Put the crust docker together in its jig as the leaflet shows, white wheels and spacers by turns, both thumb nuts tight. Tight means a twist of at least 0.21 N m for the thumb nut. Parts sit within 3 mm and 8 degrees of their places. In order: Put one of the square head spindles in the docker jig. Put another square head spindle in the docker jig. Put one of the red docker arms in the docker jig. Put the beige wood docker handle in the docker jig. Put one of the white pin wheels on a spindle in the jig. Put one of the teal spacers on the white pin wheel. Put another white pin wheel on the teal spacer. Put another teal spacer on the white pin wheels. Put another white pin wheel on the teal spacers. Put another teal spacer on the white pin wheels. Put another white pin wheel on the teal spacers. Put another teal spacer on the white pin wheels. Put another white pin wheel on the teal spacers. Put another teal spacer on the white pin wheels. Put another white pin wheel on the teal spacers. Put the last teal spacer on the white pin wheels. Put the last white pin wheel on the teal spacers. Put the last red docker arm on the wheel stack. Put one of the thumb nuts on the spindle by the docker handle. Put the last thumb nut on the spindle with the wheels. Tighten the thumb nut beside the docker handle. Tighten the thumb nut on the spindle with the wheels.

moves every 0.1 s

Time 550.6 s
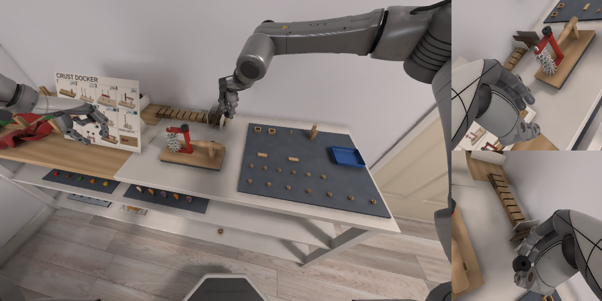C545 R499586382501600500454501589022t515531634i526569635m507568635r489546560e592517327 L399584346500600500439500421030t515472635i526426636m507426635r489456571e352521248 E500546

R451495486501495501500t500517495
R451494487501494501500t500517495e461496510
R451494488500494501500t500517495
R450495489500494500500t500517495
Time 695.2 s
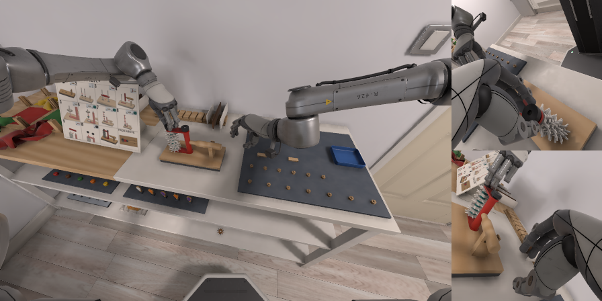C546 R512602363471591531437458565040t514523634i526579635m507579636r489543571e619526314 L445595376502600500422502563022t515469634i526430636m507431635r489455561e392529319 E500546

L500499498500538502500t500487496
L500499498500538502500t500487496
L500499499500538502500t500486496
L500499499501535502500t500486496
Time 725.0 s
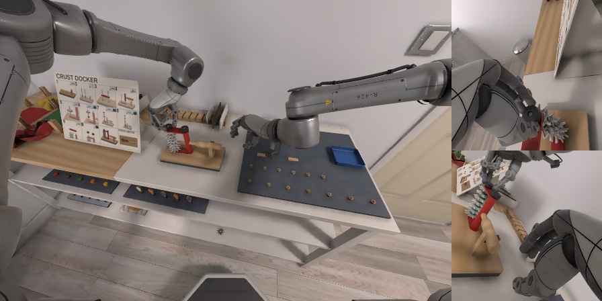C546 R512602363471591531437458565040t514523634i526579635m507579636r489543571e618526314 L444595376500600500595500532022t515470634i525431636m506433635r489453560e416512325 E500546

L499500499500532500500t500484496
L500500499501532500500t500484496
L500500499501531500500t500484496
L499500499500531500500t500484496
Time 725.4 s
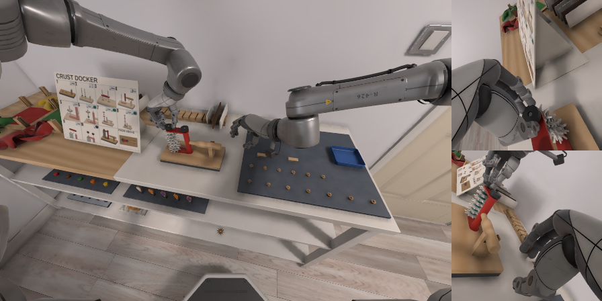C546 R512602363471591531437458565040t514523634i526579635m507579636r489543571e618526314 L444595376500600500600500492021t515470634i525431636m506433635r489453560e412507321 E500546

L500500499500529500500t500485496
L500500499500525499500t500484496
L500500499500519499500t500485496e490496493
L500500499500514500500t499485496
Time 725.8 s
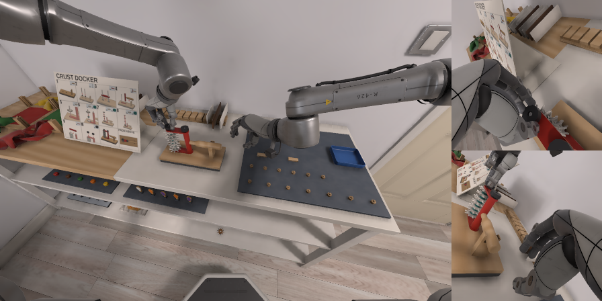C545 R512602363471591531437458565040t514523634i526579635m507579636r489543571e619526314 L444595376500600500588500452022t515470634i525431636m506433635r489453560e406504317 E500546

L500499499501509500500t499485496
Lt499485496
L500500499t499485496
Lt499485496
Lt499485496
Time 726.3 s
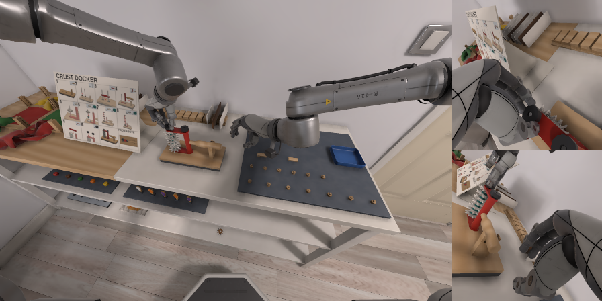C546 R512602363471591531437458565040t514523634i526579635m507579636r489543571e619526314 L444595376500600501584500446022t515470634i525431636m506433635r489453560e404503316 E500546

L500500499500501500500t499485496
L500500499500503500500t499485496
L500500499500506500500t499485496
L500499499500508500500t499485496
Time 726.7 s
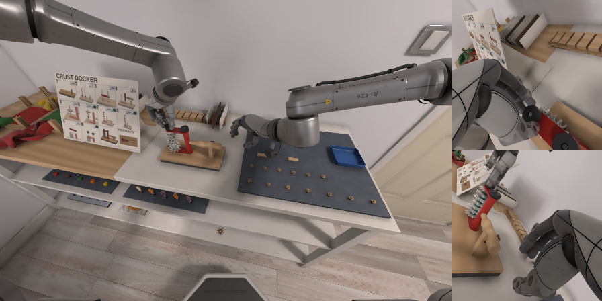C546 R512602363471591531437458565040t514523634i526579635m507579636r489543571e619526314 L444595376500600500581500441022t515470634i525431636m506433635r489453560e404503316 E500546

L500499498500509500500t498485496
L500500499500510500500t498485496
L500500499500509500500t498485496i499510497
L500500498500507499500t498485496
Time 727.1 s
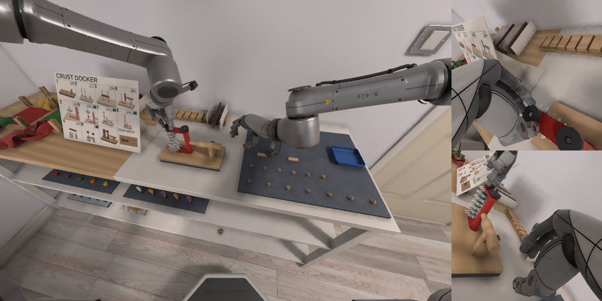C546 R512602363471591531437458565040t514523634i526579635m507579636r489543571e619526314 L444595376500600500573500431022t515470634i525431636m506433636r489453560e401503314 E500546

L500500498500505499500t498485496
Lt498485496
Lt498485496
Lt498485496
Lt498485496
L500499499500502500500t498483495i498511497m501507497
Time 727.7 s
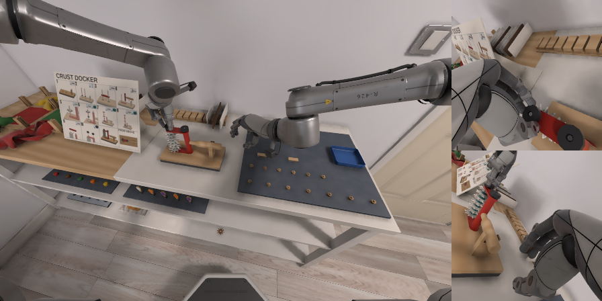C546 R512602363471591531437458565040t514523634i526579635m507579636r489543571e619526314 L444595376501600500571500429022t515470634i526431636m506433635r489453560e399503313 E500546

L500499499500505500500t498482495
L501500499500509500500t498482495
L500500499500513500500t498482495i499511496
L500500499500517500500t498482495
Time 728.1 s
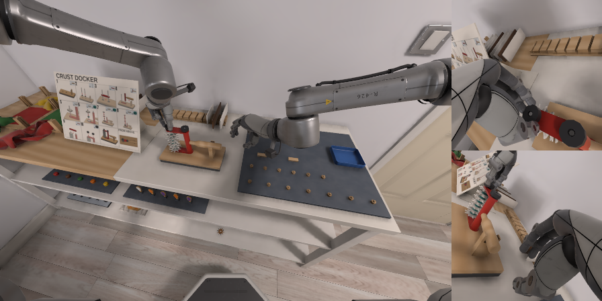C546 R512602363471591531437458565040t514523634i526579635m507579636r489543571e619526314 L444595376500600500562500422022t515470634i526431636m507433635r489453560e397503311 E500546

L501500499500521500500t498482495
L501499499501524500500t498482495
L500499499501525499500t498482495
L500500499500524499500t498482495e482505488
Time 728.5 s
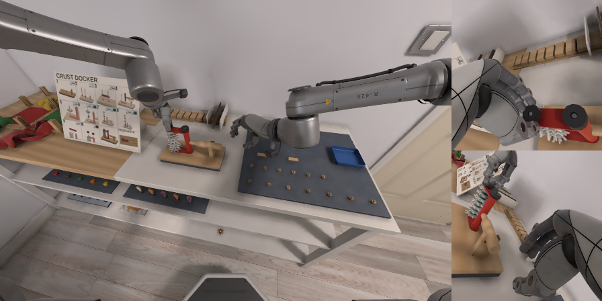C546 R512602363471591531437458565040t514523634i526579635m507579636r489543571e619526314 L444595376500600500534500406021t515470634i526431636m507433635r489453560e389505307 E500546

L501500499500524499500t498482495
L501499499500522500500t498482495
L501499499500519500500t498482495
L501499499501516499500t498482494
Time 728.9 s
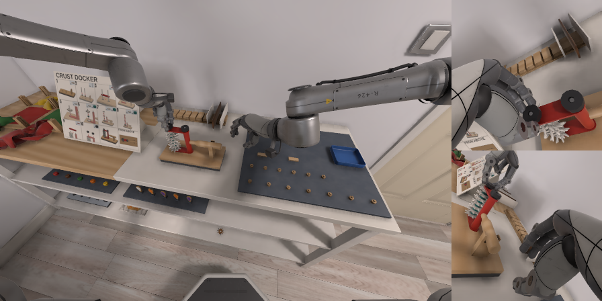C546 R513602363471591531437458565040t514523634i526579635m507579636r489543571e619526314 L444595376500600500503500400021t515470634i526431636m507433635r489453560e383506302 E500546

L501499499501512499500t498482495
L501499499500507499500t498482495
Lt498482495
L501499499500501500500t498482495
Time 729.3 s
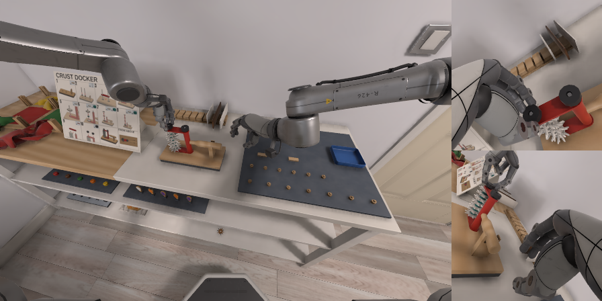C546 R512602363471591531437458565040t514523634i526579635m507579636r489543571e619526314 L444595376501600500492500400021t515470634i526431636m507433635r489453560e380508300 E500546

Lt498482495
Lt498482495
L502499498500502500500t498482495
L502499498500504500500t498482495
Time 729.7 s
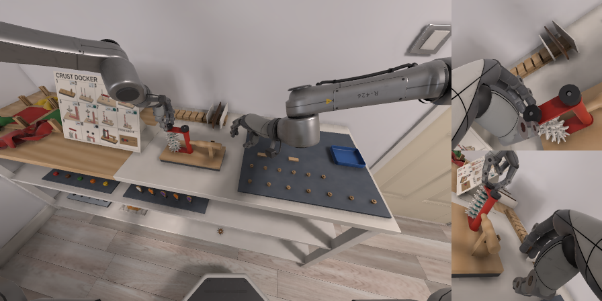C546 R512602363471591531437458565040t514523634i526579635m507579636r489543571e619526314 L444595376500600500490500401021t515470634i526431636m507433635r489453560e380508300 E500546

L501499499500506500500t498482495
L502499499500508500500t498482495
L502499498500511500500t498482495i498512497
L502500498500514499500t498482495
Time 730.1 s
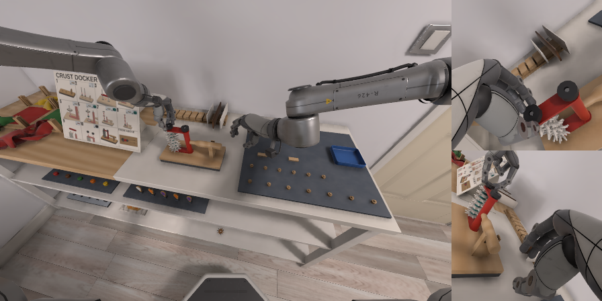C546 R512602363471591531437458565040t514523634i526579635m507579636r489543571e619526314 L444595376500600500477500403021t515470634i526431636m507434635r489453560e378509299 E500546

L502500498500515499500t498482494e493508498
L502499498500513500500t498482494
L502499498500511500500t498482494m500505498
L502500498500508500500t498482494i498512496
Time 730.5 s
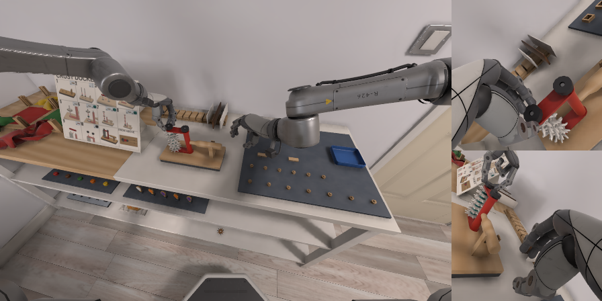C546 R512602363471591531437458565040t514523634i526579635m507579636r489543571e619526314 L444595376500600500460501408020t515470634i526431636m507435635r489453560e375512298 E500546

L502500498500505499500t498482495
Lt498482495
Lt498482495
Lt498482495m500504499
Lt498482495
Lt499491498i499506499m500502500
Lt500499500i500500501m500500499
Lt500501500i500499500m500499500
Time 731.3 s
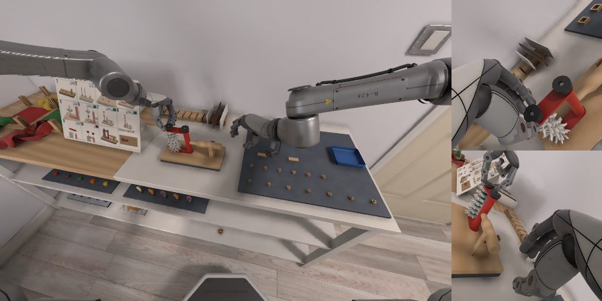C546 R512602363471591531437458565040t514523634i526579635m507579636r489543571e619526314 L444595376501600501458501409023t515471634i526430637m507434635r489453560e374514297 E500546

hold
Lt500501500i500499499m500499500
Lm500498500
Lt499504500i500495500m500494500
Lt499508500i500491500m500487500r500502505
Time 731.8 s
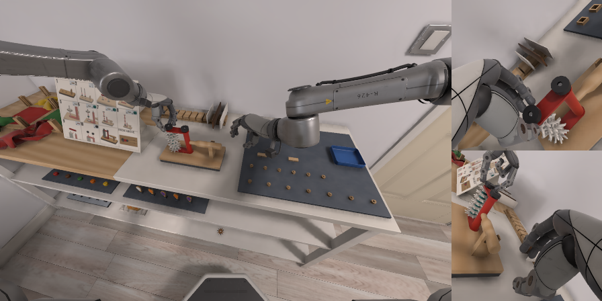C546 R512602363471591531437458565040t514523634i526579635m507579636r489543571e619526314 L444595376501600500458501409030t515474634i526427636m507430635r489453560e374514297 E500546

Lt499507500i500493500m500486500r500503507
Lt500503500m500493500r500503507
Lt500499500m500499500r500501506
Lm500502500
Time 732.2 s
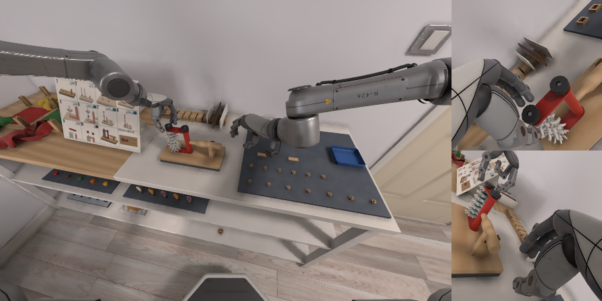C546 R512602363471591531437458565040t514523634i526579635m507579636r489543571e619526314 L444595376501600500458501409041t514478634i526421636m507420635r489457569e374514297 E500546

L500498499500497501500r500500503
L501498499500490501500t500499500
L501497498500481500500
L501497498500473500500
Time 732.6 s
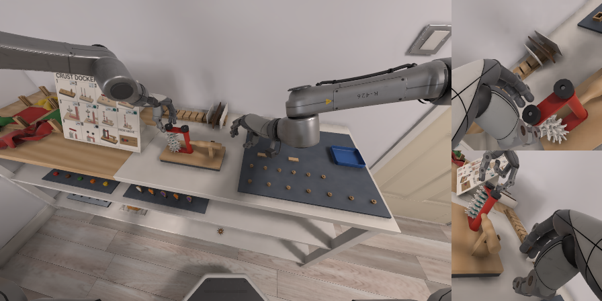C546 R512602363471591531437458565040t514523634i526579635m507579636r489543571e619526314 L444595376501600500476500403040t514477634i526421636m507421635r489457571e377511298 E500546

L501497499500465500500
L501497499500456501500e535480521
L500497499500451501500
L501497499500449501500
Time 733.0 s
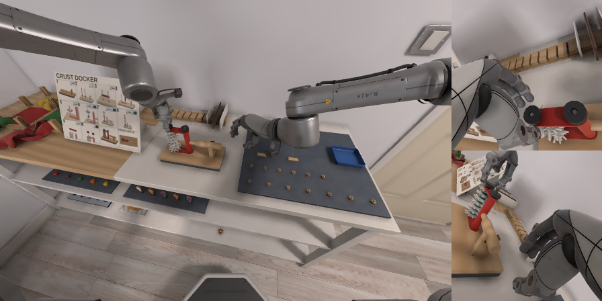C545 R512602363471591531437458565040t514523634i526579635m507579636r489543571e618526314 L444594376502600500537500407040t514477634i526421636m507421635r489457571e388503305 E500546

L501498499499449501500e548494529
L501499499499449502500
L500499499499449502500
L500499498499449501500
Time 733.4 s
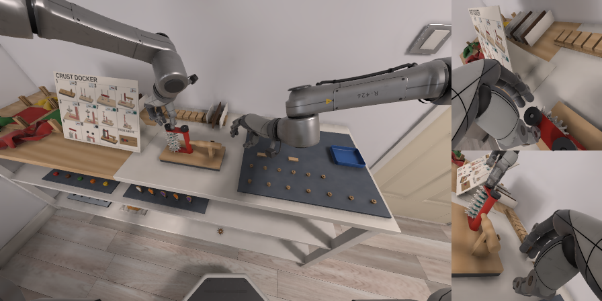C546 R512602363471591531437458565040t514523634i526579635m507579636r489543571e618526314 L444593376501600501590499456040t514477634i526421636m507421635r489457571e405502315 E500546

L500500498499449501500
L500500498499449501500e531518522
L501500499499449501500
L501500499499449500500
